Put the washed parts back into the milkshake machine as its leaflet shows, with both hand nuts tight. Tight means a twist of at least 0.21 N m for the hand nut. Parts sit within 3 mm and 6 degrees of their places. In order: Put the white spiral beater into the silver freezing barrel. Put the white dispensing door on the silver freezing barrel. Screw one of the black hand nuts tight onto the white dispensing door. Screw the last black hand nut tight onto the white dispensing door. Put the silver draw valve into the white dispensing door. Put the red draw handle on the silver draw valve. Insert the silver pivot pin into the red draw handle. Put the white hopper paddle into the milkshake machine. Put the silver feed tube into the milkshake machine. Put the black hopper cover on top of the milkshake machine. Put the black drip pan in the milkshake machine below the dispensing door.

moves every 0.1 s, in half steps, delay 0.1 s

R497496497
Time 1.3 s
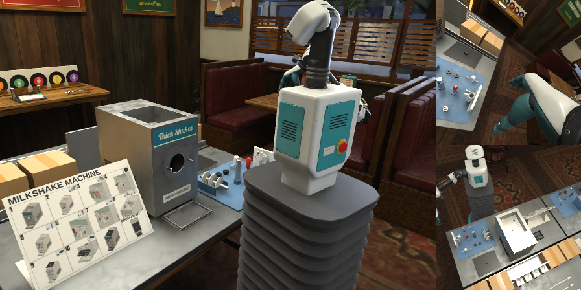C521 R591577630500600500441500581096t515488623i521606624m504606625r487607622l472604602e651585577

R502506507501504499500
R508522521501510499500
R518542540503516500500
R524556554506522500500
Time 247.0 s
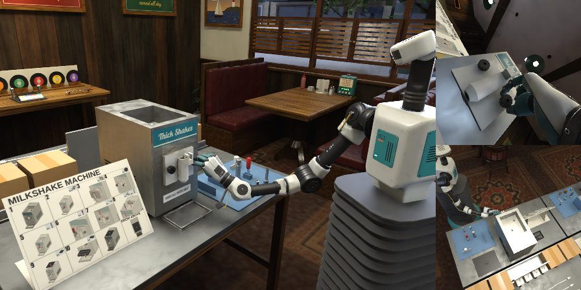C521 R483635548425500567467413463004t499533624i530560626m507545570r490542562l478541556e603652550

Rt516511498i492486494
Rt515514496i493485493
Rt514515495i492484493
Rt514517495
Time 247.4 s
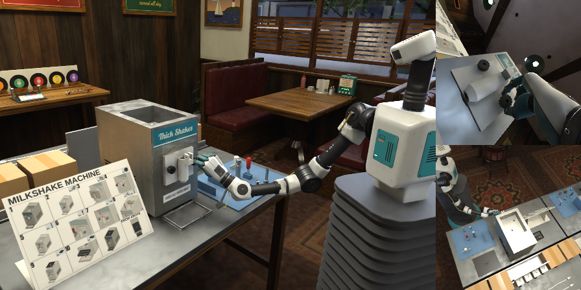C521 R483634548425500567467413463011t506528625i526564626m507545570r490542562l478541556e603652550

Rt513518494i495482493
Ri497481494
Rt509520494
Rt501499499i497500499
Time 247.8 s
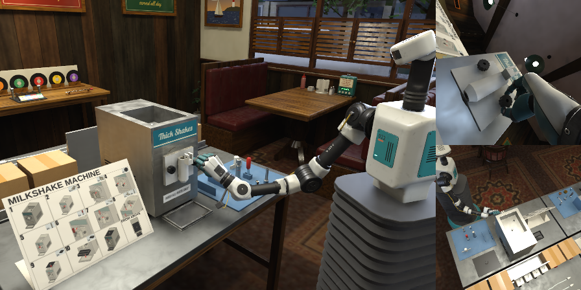C521 R483634548425500567467413463015t514526625i517567626m507545570r490542562l478541556e603652551

Rt499496499i499503499
Rt498496499i501503499
Rt493498500i506500500
Rt487502500i512496500
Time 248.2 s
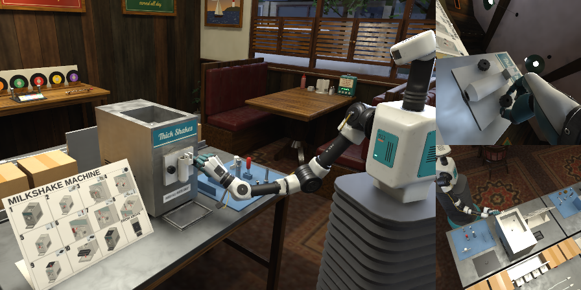C521 R483635548426500567467413463020t514522624i516570625m507545570r490542562l478541556e603652550

Rt484507500i514492500
Rt489509500i511491500
Rt498510500i503490499
Rt508514500i495486497
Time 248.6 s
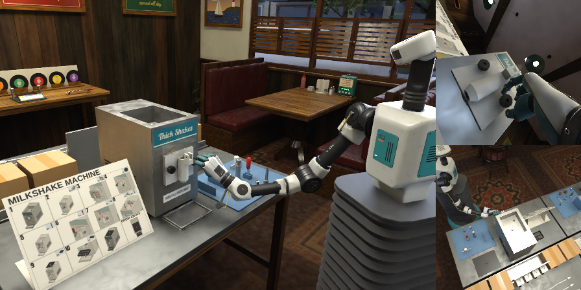C521 R483635548426500567467413463009t497529624i532562626m507545570r490542562l478541556e603652550

Rt513517498i490483494
Rt515511499i491485495
Rt515510499i492486495
Rt515511498i492486494
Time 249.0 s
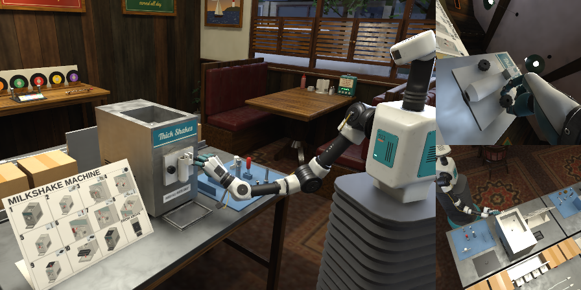C521 R483635547426500567467413463006t501532625i530560626m507545570r490542562l478541556e603652550

Rt515513497i492485493
Rt515515496i492484493
Rt514516495i493483493
Rt513518494i493482493
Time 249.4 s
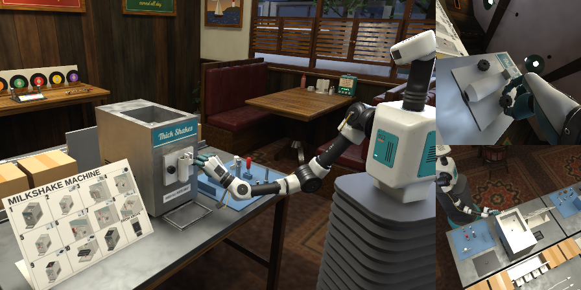C521 R483634548426500567467413463012t507528625i524564626m507545570r490542562l478541556e603652550

Rt512519494
hold
Rt501500499i498499499
Rt499497499i499502499
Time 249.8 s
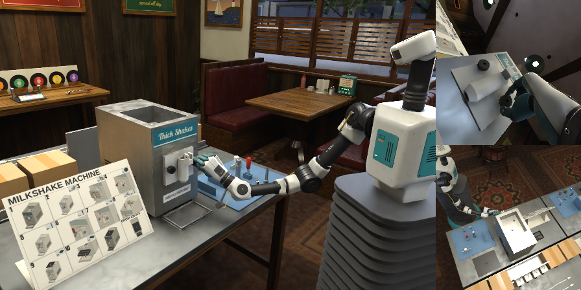C521 R483634548426500567467413463015t516526625i516567626m507545570r490542562l478541556e603651551

Rt498496499i499503499
Rt495497500i503501500
Rt490500500i510498500
Rt485505500i515494500
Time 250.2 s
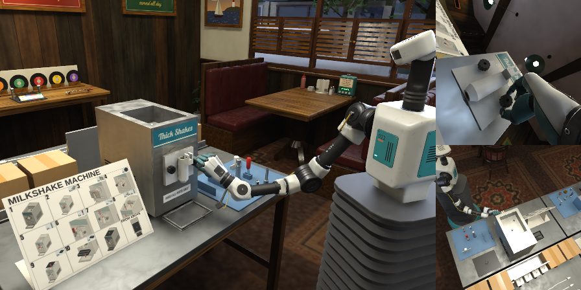C521 R483635548426500567466413463020t512522624i517570625m507545570r490542562l478541556e603652550

Rt486508500i514491500
Rt493510500i506491500
Rt504513500i497488498
Rt512516498i491484495
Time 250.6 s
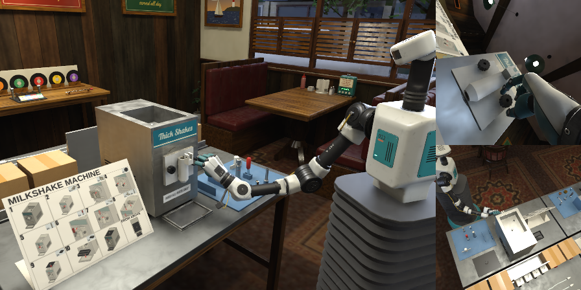C521 R483635548426500567467413463007t497531625i532561626m507545570r490542562l478541556e603652550

Rt513516498i490482494
Rt516510499i492486495
Rt516510499i492486494
Rt516511498
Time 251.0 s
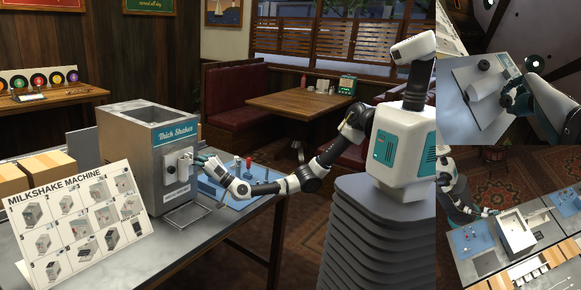C521 R483634548425500567467413463006t501532625i529561626m507545570r490542562l478541556e603652550

Rt515514496i492485493
Rt514515495i492484493
Rt514516495
Rt513518494i494482493
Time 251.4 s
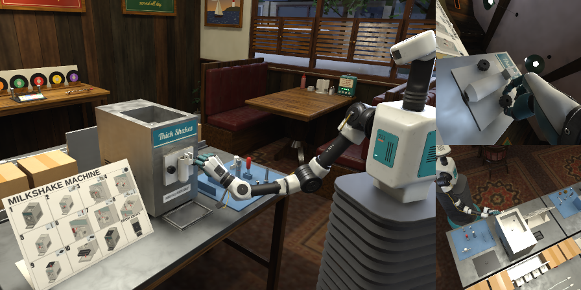C521 R483634548425500567467413463012t507528625i523565626m507545570r490542562l478541556e603651550

Rt512519494
hold
Rt501498499i499500499
Rt499495500i500503500
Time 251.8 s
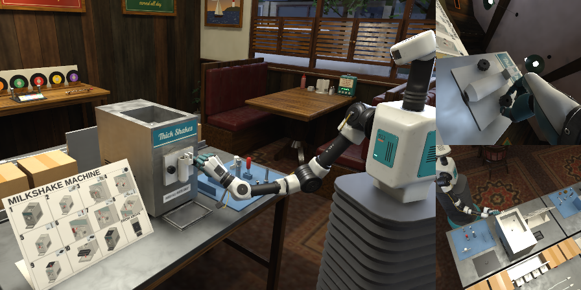C521 R483634548426500567467413463015t516526625i515567626m507545570r490542562l478541556e603651551

Rt496496500i502502500
R502496499t492499500i508500500
Rt486503500i513496500
Rt485508500i515492500
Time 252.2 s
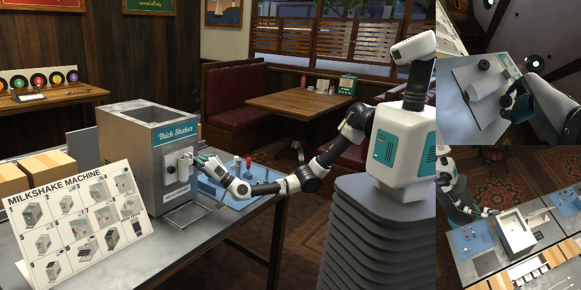C521 R483635548426500567466413463020t509522625i520570626m507545570r490542562l478541556e603652550

Rt490509500i510491500
Rt500511499i501489498
Rt510515499i493485496
Rt514516498i490482494
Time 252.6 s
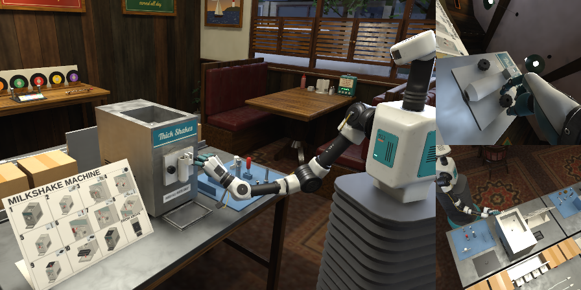C521 R483635548426500567467413463004t498533625i532560625m507545570r490542562l478541556e603651550

R503496498t515509499i491486495
hold
Rt514510498i492486494
Rt513512497i492485494
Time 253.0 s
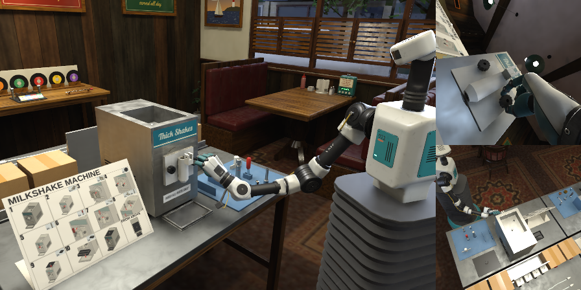C521 R483634548425500567467413463006t504531625i528561626m507545570r490542562l478541556e603651550

Rt513514496i492485493
Rt513515495
Rt512517494i494482493
Rt511518494
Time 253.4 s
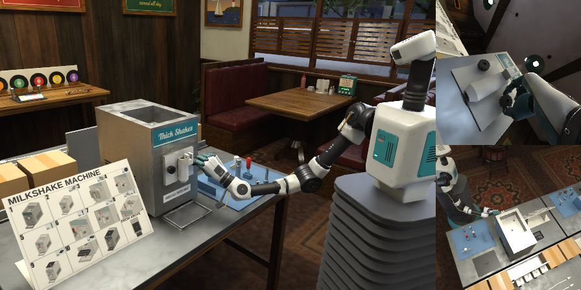C521 R483634548426500567467413463012t509527625i522565626m507545570r490542562l478541556e603651551

Rt510519494
Rt501499499i498500499
Rt499496499i499503499
Rt498496499i500503499
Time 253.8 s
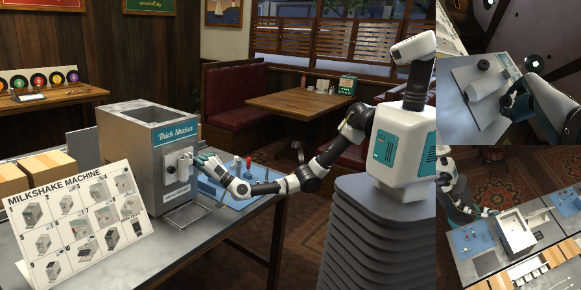C521 R483634548426500567467413463016t515525625i515568626m507545570r490542562l478541556e603651551

Rt494498500i504501500
Rt488502500i511497500
Rt485506500i515493500
Rt487508500i513491500
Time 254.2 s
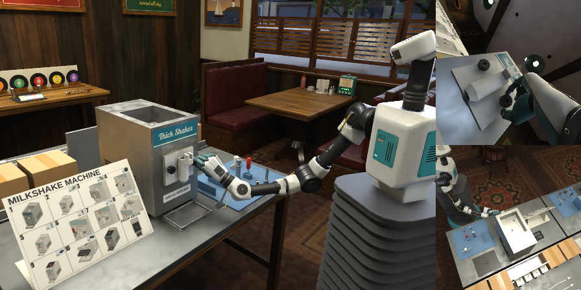C521 R483635548426500567467413463018t506523624i523569626m507545570r490542562l478541556e603652550

Rt496510500i505491499
Rt506514499i496487497
Rt513517498i490483495
Rt516511499i491485495
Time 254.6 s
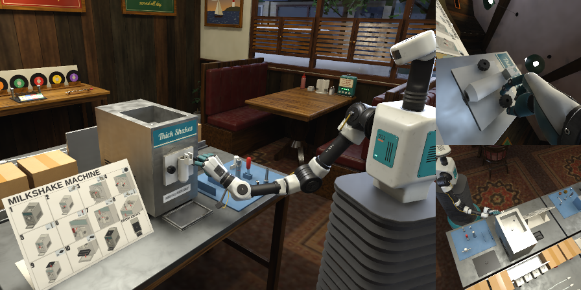C521 R483635548426500567467413463004t499533624i532560625m507545570r490542562l478541556e603651550

hold
Ri492486494
Rt515513497i491485493
Rt515514496i491485493
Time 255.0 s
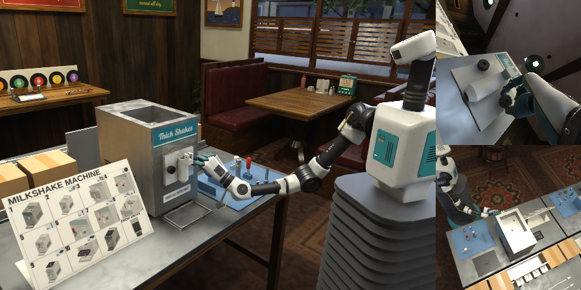C521 R483634548425500567467413463008t502530625i529562626m507545570r490542562l478541556e603651550

Rt515515495i492484493
Rt515517494i494483493
Ri495482493
Rt511520494
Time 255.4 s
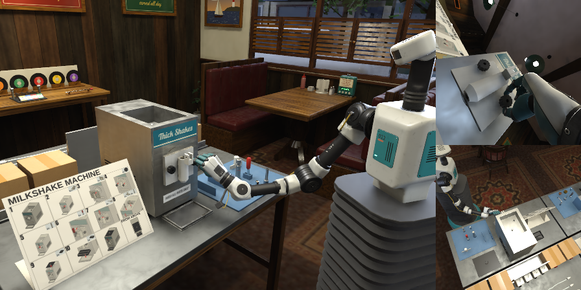C521 R483634548426500567467413463014t511526625i519566626m507545570r490542562l478541556e603651551

Rt501500500i497499500
Rt499497500i500501500
Rt498496500i500503500
Rt496497499i503502499
